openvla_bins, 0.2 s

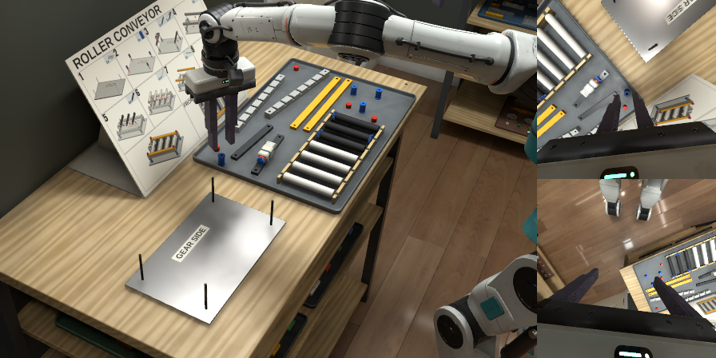R 418 -397 1477, -4 76 64, -86 30 -41, 128. L -96 -81 1401, -3 77 64, -86 30 -41, 28. Base. Camera 1732, 4 -76 -64

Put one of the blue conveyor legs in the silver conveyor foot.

128 128 128 128 128 128 255 127 128 128 128 128 128 55 128 128 128
